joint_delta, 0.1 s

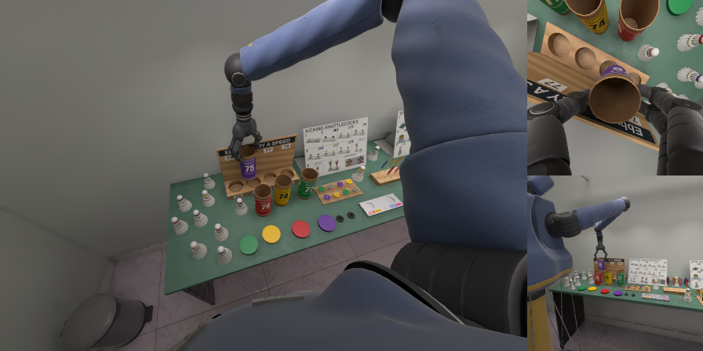R joints 116 28 -125 107 -62 15 52, 751 -140 269, 1 1 -100, -39 92 0, 71, tips 0 -49 177, 15 45 178, -15 45 178. Torso joints 779. Base. Camera 132 -28 813, 63 -20 -75, -30 -95 0

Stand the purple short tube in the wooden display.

R475514499496498475484485t500510499i500491499m500491499 T502 B500500500
